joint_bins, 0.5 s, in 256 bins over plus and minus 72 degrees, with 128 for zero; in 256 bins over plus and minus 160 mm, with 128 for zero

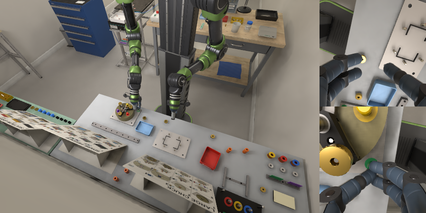R joints -33 -26 105 -15 -42 -155, 309 -93 900, -1 0 -100, -96 -29 1, 0, tips 0 -3 144, 12 4 146, -12 3 146. L joints -17 -34 129 -25 -63 -138, 302 199 1014, -1 0 -100, 94 34 -1, 30, tips 0 24 145, 12 -23 146, -12 -22 147. Torso joints 838. Base. Camera 762 405 1808, -48 -32 -81, -50 86 -4

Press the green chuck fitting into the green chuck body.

128 128 127 128 129 128 0 128 126 129 128 129 128 128 130 128 128 128 128 128 128 128 61 128 128 128 128 128 128 128 128 128 128 128 128 128
